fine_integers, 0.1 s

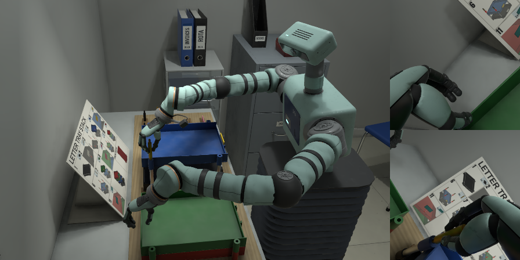R 642 116 214, 3 -1 -100, 94 34 3, 6, tips 13 29 104, 18 47 105, 3 46 105. L 662 371 131, 0 0 -100, -100 -6 0, 28, tips 13 -19 104, 18 -60 105, 4 -59 105. Base. Camera 564 1072 888, -7 -85 -53, -100 6 3
64238,11555,21376,17927,25416,171,551,1313,2875,10390,1830,4737,10483,320,4635,10483,66186,37134,13108,22896,-21470,61,2793,1294,-1905,10427,1787,-5977,10537,372,-5939,10488,0,0,0

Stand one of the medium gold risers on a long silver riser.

64185,11534,21002,17922,25417,173,0,1395,3443,10275,1776,4284,10314,362,4360,10351,66195,37115,13106,22904,-21476,47,2811,1312,-1912,10429,1772,-6021,10459,375,-5945,10485,3,24,1
